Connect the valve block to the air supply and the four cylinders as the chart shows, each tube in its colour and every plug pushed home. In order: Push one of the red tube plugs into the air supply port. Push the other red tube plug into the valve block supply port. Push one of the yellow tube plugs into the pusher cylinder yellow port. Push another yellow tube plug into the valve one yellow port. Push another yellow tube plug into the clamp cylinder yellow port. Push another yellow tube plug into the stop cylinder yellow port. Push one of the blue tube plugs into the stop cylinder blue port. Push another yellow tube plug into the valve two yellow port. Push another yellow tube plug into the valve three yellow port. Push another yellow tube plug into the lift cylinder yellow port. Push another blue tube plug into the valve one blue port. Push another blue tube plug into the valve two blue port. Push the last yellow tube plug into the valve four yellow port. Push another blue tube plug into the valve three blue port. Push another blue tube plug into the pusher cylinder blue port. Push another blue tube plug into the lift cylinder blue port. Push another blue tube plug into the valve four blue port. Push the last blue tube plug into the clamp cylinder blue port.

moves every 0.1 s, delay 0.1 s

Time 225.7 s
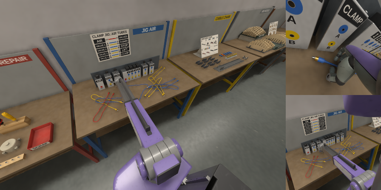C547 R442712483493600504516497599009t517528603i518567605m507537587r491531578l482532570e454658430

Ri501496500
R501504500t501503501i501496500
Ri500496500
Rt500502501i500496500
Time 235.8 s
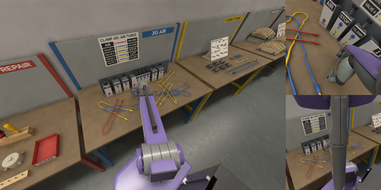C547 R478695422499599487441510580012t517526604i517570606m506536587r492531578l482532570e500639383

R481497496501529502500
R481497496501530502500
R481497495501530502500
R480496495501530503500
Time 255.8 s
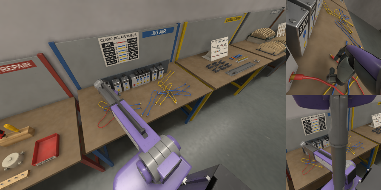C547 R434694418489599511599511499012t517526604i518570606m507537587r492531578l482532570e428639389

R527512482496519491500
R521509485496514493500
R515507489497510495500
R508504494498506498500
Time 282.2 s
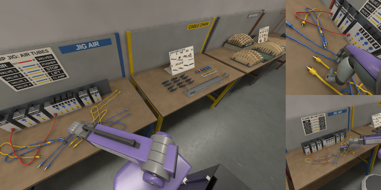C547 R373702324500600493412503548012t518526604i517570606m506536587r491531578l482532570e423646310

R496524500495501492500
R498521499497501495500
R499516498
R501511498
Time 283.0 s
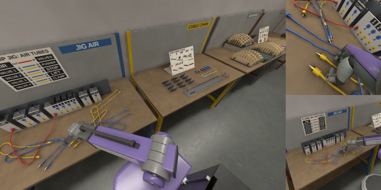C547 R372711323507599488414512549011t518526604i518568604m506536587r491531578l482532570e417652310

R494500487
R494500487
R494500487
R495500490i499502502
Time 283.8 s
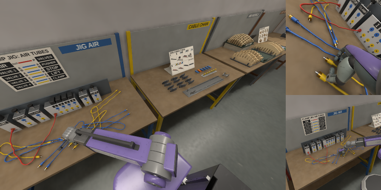C547 R368711317507599488413512549011t517526604i518568605m506536587r491531578l482532570e414652306

hold
hold
R499502496t501504499i500497500
R498503494t501506500i501495500
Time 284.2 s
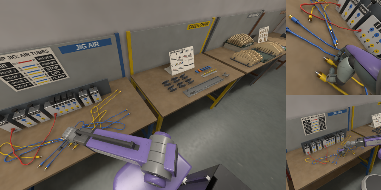C547 R368711317507599488413512549010t517527604i518568605m506536587r491531578l482532570e414652305

R498504494
Rt501504500i500496500
R500503498500500500500i500495499
Rt503502499
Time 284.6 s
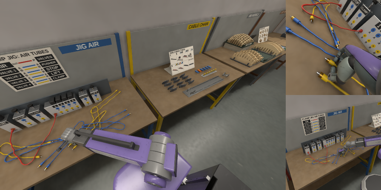C547 R367712315508599488413513548002t516532604i519561604m506536587r491531578l482532570e413652304

Rt501502500i500496500
Rt501499500i500500501
Rt501505497i501495498m500499498r500500497l501500499
Rt501512493i502490494m500498496r501499496l501499496
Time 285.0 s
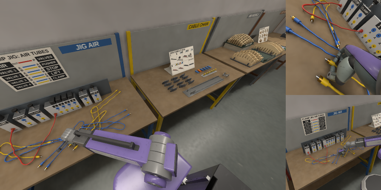C547 R367712315507599488413512548000t518532604i519558603m506536586r491531578l482532570e413652304

Rt502516491i503486491m500498496l502499496
Rt501514492m500498496r500499496l502499496
Rt501515492i503485490m500498496r500499496l502500496
Rm500498496r500499496l501499496
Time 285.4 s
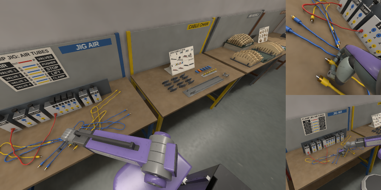C547 R367712315507599488413512548000t518536603i519557603m506534581r492530574l484531564e413652304

Rm500499496r500499496l501499496
Rm500499496r500499496l500499496
Rm500499496r500499496
Rm501499496r500499496
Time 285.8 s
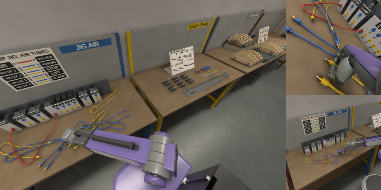C547 R367712315507599488413512548000t518536604i520558603m506532577r492529569l484530559e413652304

Rm501499496r500499496l500501499
hold
R501500501m500500497r500500497l500501499
R501495501
R500488502
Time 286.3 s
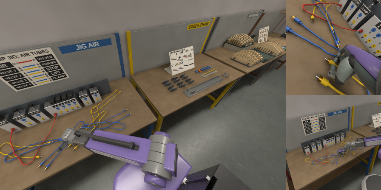C547 R367712315507599488413512548000t518536604i520558603m507531572r492528566l483531557e413652304

R495480507500505500500i503484489m500501498r500501497
R490476512499511500500
R483478520498519500500
R479483525498524500500
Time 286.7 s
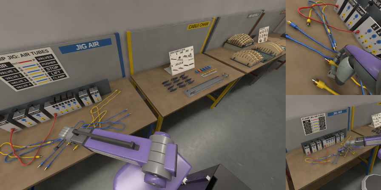C547 R365705318506599487418513556000t517536604i519558603m507532570r492529564l483531557e409646306

R476487529498528499500
R476488529498529500500
R478489530498530500500
R481490530498530501500
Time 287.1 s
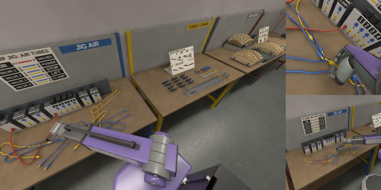C547 R356700328501598482443516580000t517536604i519558603m507532570r492529564l483531557e397642311

R487492531498529500500
R492493532498529501500
R497494533499529501500
R500495533499529501500
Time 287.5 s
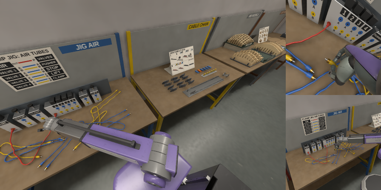C547 R350698339493598479477518596000t517536604i519558603m507532570r492529564l483531557e387640317

R501495533499529501500
R502495533499529501500
R507496532499530502500
R514498529499530502500
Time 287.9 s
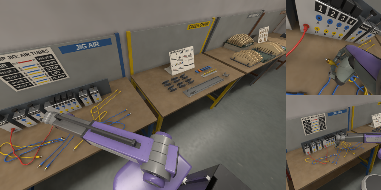C547 R350696352484597482514520597000t517536604i519558603m507532570r492529564l483531557e381639326

R523498526499529502500
R530498525499529502500
R534498523499529502500
R536499523499530502500
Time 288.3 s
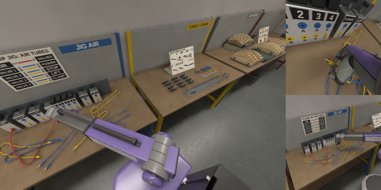C547 R358696362475596488548523585000t517536604i519558603m507532570r492529564l483531557e384639334

R538501524500529503500
R542503528500528504500
R541508533500525504500
R536512539500522504500
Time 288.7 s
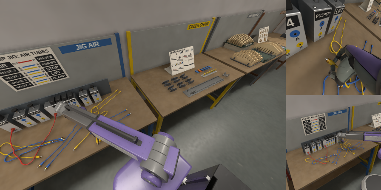C547 R372697372468595498575526561000t518536604i519557603m507532570r492529564l483531557e393640343

R519515539500515503500
R502514535
R493510527
R492506519501500500500
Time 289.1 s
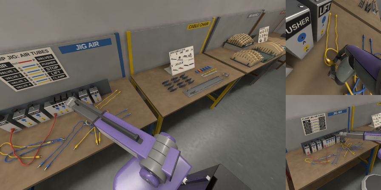C547 R377702386465594504583529547000t518536605i519557603m507532570r492529564l483531557e394644355

R496502510
Ri503486490l501500500
Rt501513491i503487492
Rt500508494i502491495
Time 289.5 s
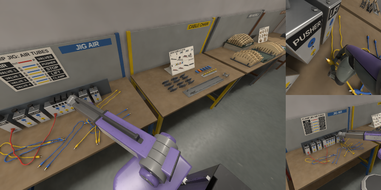C547 R372701392465594505584529546000t518536605i519557603m507532570r492529564l483531557e389643359

Rt500506495i501493496
hold
Ri501492495
R502499499
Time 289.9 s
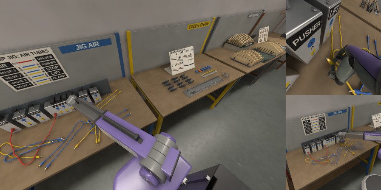C547 R372701392465594505584529547000t518536604i519558604m507532570r492529564l483531556e389643359

hold
hold
hold
R499498503497498499500
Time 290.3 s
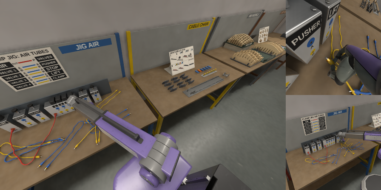C547 R372701391465594505584529547000t518536604i519558604m507532570r492529564l483531556e389643359

R497496506495495497500
R496495510493494496500t499505496
R495494511493494496500
R495494512492494497500
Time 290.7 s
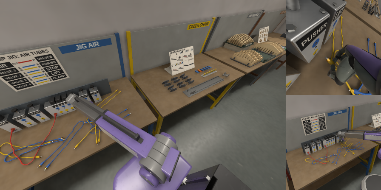C547 R371701393469595497582529549000t518536604i519558604m507532570r492529564l483531556e386641365

R494495512493494497500
R495496511495495497500
R496498508496497498500
R499498505498498499500
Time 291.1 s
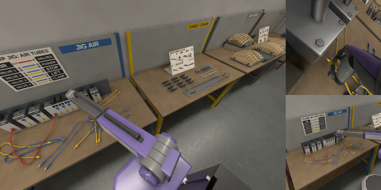C547 R369699397473595487580529552000t518536604i519558604m507532570r492529564l483531556e382640372

R500499503
hold
hold
hold
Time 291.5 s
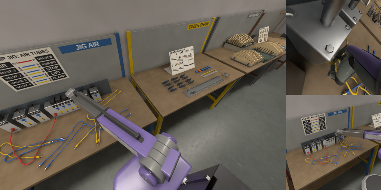C547 R368699398474595485579530553000t518536604i519558604m507532570r492529564l483531556e382640373

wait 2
R501498502
R501499505
R500499507t499505497i501491494
R499499506
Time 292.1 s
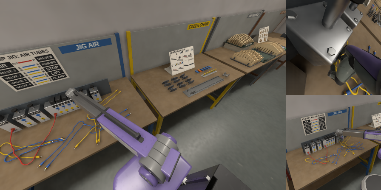C547 R368699400474595485579530553000t518536604i519558604m507532570r492529564l483531556e381640374

R498498505
R499498504
R499499504t500507495i502489493
Rt501508495i503488492
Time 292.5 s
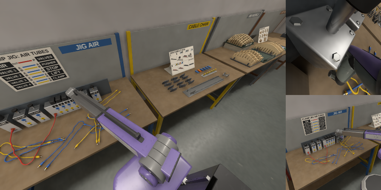C547 R370701399474595485579530554000t517536604i520558604m507532570r492529564l483531556e384642374

Rt501510494i502486491
Rt502512492i500486490
Rt502514491i503485489
Rt503515490
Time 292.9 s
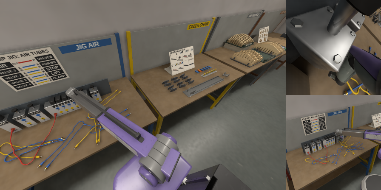C547 R370702399474595485579530554000t516536605i519557603m507532570r492529564l483531556e384642374

hold
hold
R500499502
R499499503
R499498504499500500500
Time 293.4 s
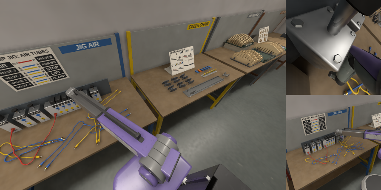C547 R370702400474595485579530554000t516536605i519557603m507532570r492529564l483531556e384642374

R499498504497499499500
R498498504497500498500
R498499503498502499500
R498499503501503500500
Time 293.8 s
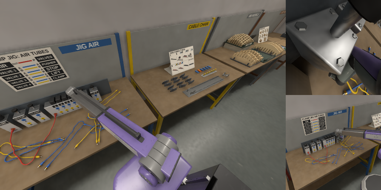C547 R370701400475595483580530552000t516536605i519557603m507532570r492529564l483531556e382642376

R498500504502500502500
R499501504503497502500
R500501504503495502500
R500500504503497502500
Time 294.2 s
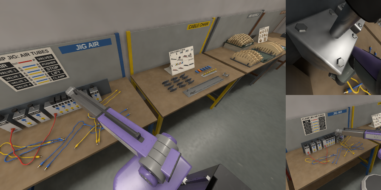C547 R370702401474595486578530554000t516536605i519557603m507532570r492529564l483531556e383642375

R498500503503501502500
R498500503501503501500
R498499503498501499500
R498498504497500498500
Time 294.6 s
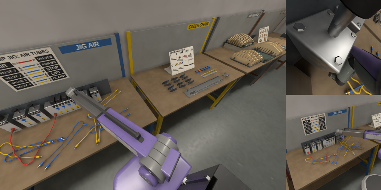C547 R369702401472595488579530554000t516536605i519557603m507532570r492529564l483531556e383643375

hold
hold
hold
R501499500
R503499497t504515489i503485490
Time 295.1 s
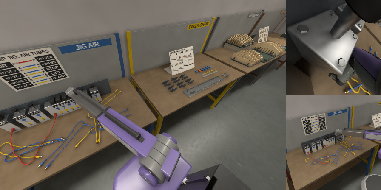C547 R369701401474595486579530553000t516536605i519557603m507532570r492529564l483531556e383642376

R503499496499499500500
hold
R502498498
hold
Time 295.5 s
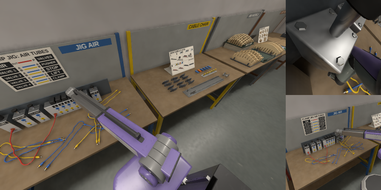C547 R367699402474595485579530553000t518536605i520557603m507532570r492529564l483531556e380640376

hold
hold
R501499500
hold
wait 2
